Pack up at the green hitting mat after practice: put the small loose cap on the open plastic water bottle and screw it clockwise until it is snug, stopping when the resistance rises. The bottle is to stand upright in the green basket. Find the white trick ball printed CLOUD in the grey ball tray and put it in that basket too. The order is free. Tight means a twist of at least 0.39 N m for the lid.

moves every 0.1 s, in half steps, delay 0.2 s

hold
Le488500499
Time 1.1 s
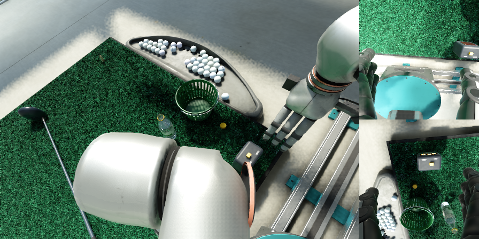C560 R551607298501600501433501426126t500425645i523574647m500574647r477574647e620500294 L478597253500600501566500575126t500576645i523426647m500426647r477426647e480529170

Le470498499
Le462494501
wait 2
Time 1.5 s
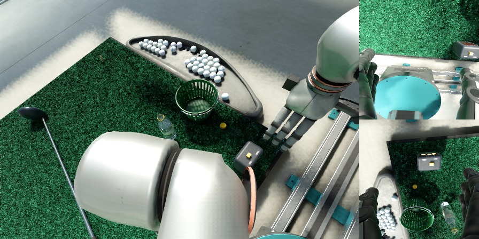C560 R551607298501600501433501426126t500425645i523574647m500574647r477574647e620500294 L478597253499600501567500575126t500576645i523426647m500426647r477426647e477529170

hold
B500495501
B500483502
B500468504
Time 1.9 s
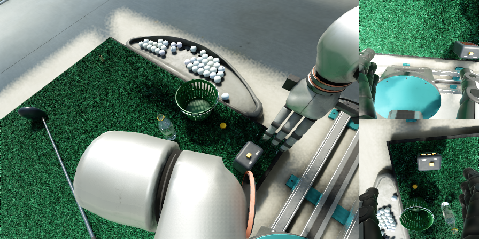C560 R551607298501600501433501426126t500425645i523574647m500574647r477574647e620500294 L478597253499600501566500575126t500576645i523426647m500426647r477426647e474529170

B500455505
B500448506
B499446507
B499450506
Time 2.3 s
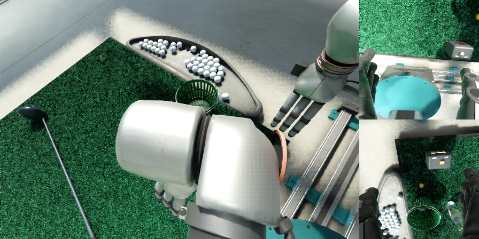C560 R559607309501600501434501425126t500425645i523574647m500574647r477574647e627500304 L487597264500600501566499576126t500576645i523426647m500426647r477426647e483529178

B500460505
B499474503
hold
hold
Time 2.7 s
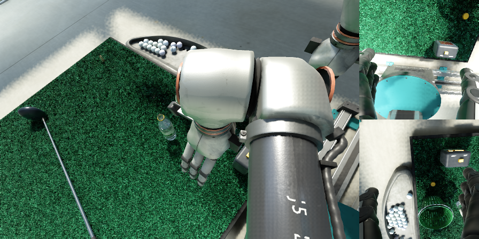C560 R571607325500600500435501424126t500425645i523574647m500574647r477574647e640500321 L500597278499600501564500577126t500576645i523426647m500426647r477426647e497529193

hold
hold
hold
hold
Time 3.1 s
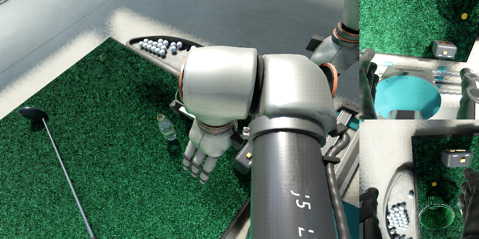C560 R571607325501600501435501424126t500425645i523574647m500574647r477574647e641500323 L500597278500600501564499577126t500576645i523426647m500426647r477426647e499529195

hold
hold
hold
hold
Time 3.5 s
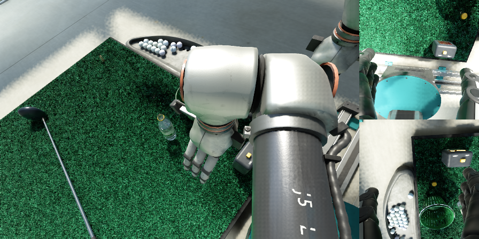C560 R571607325501600501435501424126t500425645i523574647m500574647r477574647e641500323 L500597278500600501564499577126t500576645i523426647m500426647r477426647e499529195

hold
R500498500e504502503 Le499508498
Re504506504 L500498500
Re505508506 Le499518498
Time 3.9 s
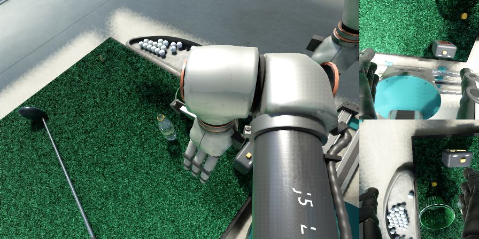C560 R571607325501600501435501424126t500425645i523574647m500574647r477574647e641500323 L500597278500600501564500577126t500576645i523426647m500426647r477426647e499529195

Re505508506 Le499520498
Re506510508 Le497524499
Re507512510 Le497530499
Re510514511 Le498534501
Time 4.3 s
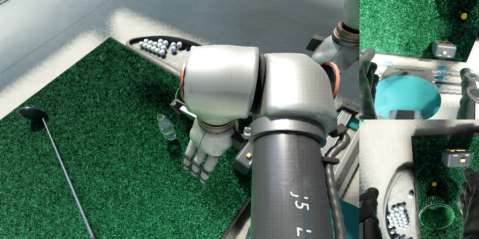C560 R571607325501600501435501424126t500425645i523574647m500574647r477574647e642501324 L500597278500600501564499577126t500576645i523426647m500426647r477426647e499532194

Re510516511 Le498536501
Re509516513 Le498538501
Re509516513 Le497540504
Re509516513 Le498540505
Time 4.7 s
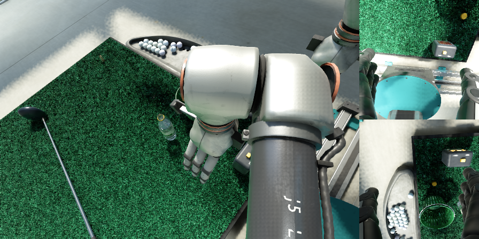C560 R572607325501600501435501424126t500425645i523574647m500574647r477574647e644504326 L500597278500600501564499577126t500576645i523426647m500426647r477426647e498539194

Re508518512 Le498540505
Re508518512 Le499540507
Re508516512 Le500540509
Re506516513 Le500538509
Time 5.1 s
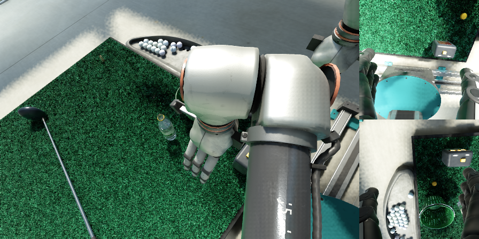C560 R571607325500600501435501424126t500425645i523574647m500574647r477574647e646508329 L500597278500600501564499577126t500576645i523426647m500426647r477426647e498548194

Re505516511 Le500538509
Re505516511 Le501536511
Re505516511 Le499536512
Re505516511 Le499536512
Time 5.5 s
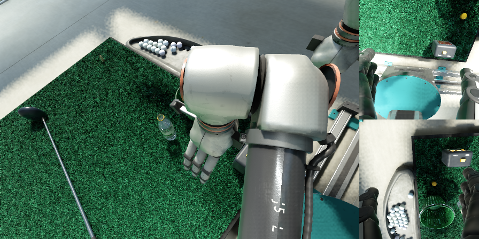C560 R572607325501600501435501424126t500425645i523574647m500574647r477574647e648512331 L500597278500600501564499577126t500576645i523426647m500426647r477426647e498557196

Re504514509 Le499532512
Re504512507 Le491524509
Re503510505 Le466516508
R500502500e501508506 L500502500e449508505
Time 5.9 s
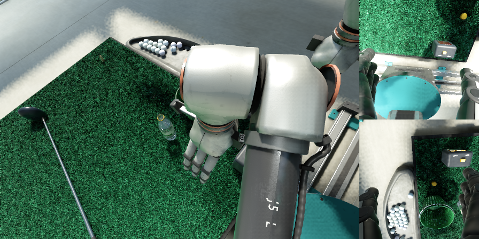C560 R572607325501600501435501424126t500425645i523574647m500574647r477574647e649515334 L500597278500600501564499577126t500576645i523426647m500426647r477426647e498565198

Re500508504 Le453502505
Le469500504
R500502500 L500502500
L500502500
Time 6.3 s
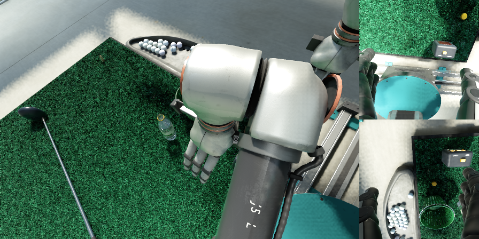C560 R571607325501600501435501424126t500425645i523574647m500574647r477574647e650516335 L500597278499600501564500577126t500576645i523426647m500426647r477426647e489567200

hold
hold
R494498514499508498500t500503500i500497500m500497500r500497500 L487494502499514498500t500497500i500504500m500504500r500504500e469490504
R484494530496520497500t500509500i500491500m500491500r500491500 L472486503496528496500t500491500i500509500m500509500r500509500e443478511
R472488547496530497500t500511500i500488500m500488500r500488500 L456478502492544493500t500488500i500512500m500512500r500512500e425464515
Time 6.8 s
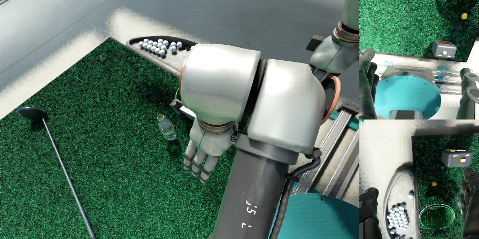C560 R571607325501600501435501424126t500425645i523574647m500574647r477574647e650517335 L500597278500600501564500577126t500576645i523426647m500426647r477426647e488567200

R467486559496538496500t500510499i500489499m500489499r500489499 L447470502489556492500t500489500i500511500m500511500r500511500e416452519
R464484562494542496500t500508499i500489499m500489499r500489499 L441466502489562492500t500492500i500504500m500504500r500504500e413440523
R463484565494542496500t500507500i500489500m500489500r500489500 L442468504488564495500t500496500e405424525
R462486563494540496500t500506500i500488500m500488500r500488500 L444468503487562495500t500496502i500504501m500504501r500504501e402406527
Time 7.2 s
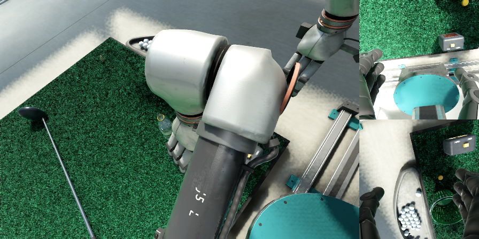C560 R566605334503600497420501440109t500435645i523561647m500561647r477561647e646519337 L491592278503600495585500553108t500565645i523438647m500438647r477438647e472560203

R462488563494540496500t500507500i500487500m500487500r500487500 L443466502487562495500t500504500i500502500m500502500r500502500e408396526
R463486565494542496500t500508500i500488500m500488500r500488500 L441466502487562497500t500499499i500502499m500502499r500502499e419390527
R465484564495542498500t500509499i500490500m500490500r500490500 L442466504487562500500t500489500i500505500m500505500r500505500e434386528
R465486564495540498500t500509499i500495500m500495500r500495500 L442466504487562502500t500499499i500500499m500500499r500500499e447386528
